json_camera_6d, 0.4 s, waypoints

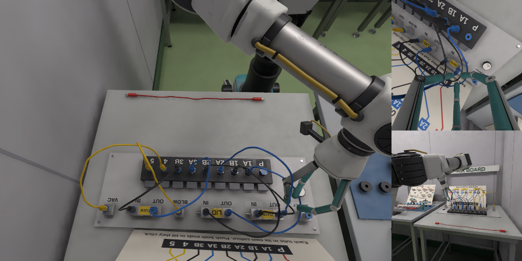R 238 168 506, -18 71 68, 98 11 16, 20, tips 0 -16 199, 14 8 200, -14 8 200. Base. Camera 654, -1 -43 -90
{"arm": {"position": [0.238, 0.168, 0.506], "rotation": [-0.038, -0.696, 0.717, 0.982, 0.106, 0.156], "gripper": 0.020, "thumb": [0.000, -0.016, 0.199], "index": [0.014, 0.008, 0.200], "middle": [-0.014, 0.008, 0.200]}, "base": [0.000, 0.000, 0.000]}

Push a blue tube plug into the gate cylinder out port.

{"arm": {"position": [0.241, 0.157, 0.499], "rotation": [-0.039, -0.697, 0.716, 0.982, 0.106, 0.156], "gripper": 0.020, "thumb": [0.000, -0.017, 0.200], "index": [0.014, 0.008, 0.200], "middle": [-0.014, 0.008, 0.200]}, "base": [0.000, 0.000, 0.000]}
